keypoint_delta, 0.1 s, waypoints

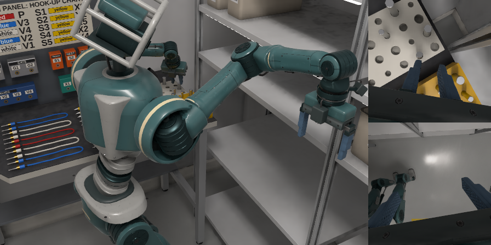R 336 570 796, 0 100 0, 59 0 -81, 110. L -40 834 1670, 12 91 40, 96 0 -28, 30. Base. Camera 936, 0 54 84, 100 1 0

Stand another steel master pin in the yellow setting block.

R500500500 L455521591499500500499499500 B500500499
